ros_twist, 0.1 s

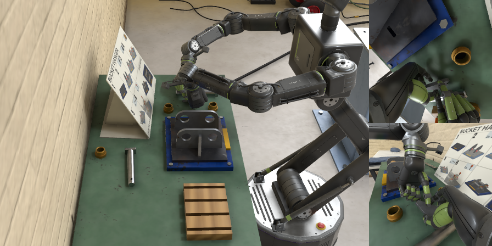R 541 -65 883, -25 55 -79, 79 59 17, 19, tips 16 23 124, 14 69 125, 6 45 62, -10 43 56, -22 42 51. L 533 -44 888, -17 -83 -53, 23 -56 80, 16, tips 15 -25 125, 16 -68 125, 6 -43 74, -10 -40 66, -22 -39 59. Base. Camera 885 1622 2072, -15 -78 -61, -99 16 3

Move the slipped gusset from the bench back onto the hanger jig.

right_twist: {linear: {x: 0.000, y: 0.000, z: 0.000}, angular: {x: 0.00, y: 0.00, z: 0.00}}
right_gripper: {position: 0.004}
right_thumb: {thumb_x: 0.000, thumb_y: 0.000, thumb_z: 0.000}
right_index: {index_x: 0.000, index_y: 0.000, index_z: 0.000}
right_middle: {middle_x: 0.000, middle_y: 0.000, middle_z: 0.000}
right_ring: {ring_x: 0.000, ring_y: 0.000, ring_z: 0.000}
right_little: {little_x: 0.000, little_y: 0.000, little_z: 0.000}
left_twist: {linear: {x: -0.003, y: 0.003, z: -0.002}, angular: {x: 0.00, y: 0.00, z: 0.00}}
left_gripper: {position: 0.015}
left_thumb: {thumb_x: 0.000, thumb_y: 0.000, thumb_z: 0.000}
left_index: {index_x: 0.000, index_y: 0.000, index_z: 0.000}
left_middle: {middle_x: 0.000, middle_y: 0.000, middle_z: 0.000}
left_ring: {ring_x: 0.000, ring_y: 0.000, ring_z: 0.000}
left_little: {little_x: 0.000, little_y: 0.000, little_z: 0.000}
cmd_vel: {linear: {x: 0.000, y: 0.000}, angular: {z: 0.00}}
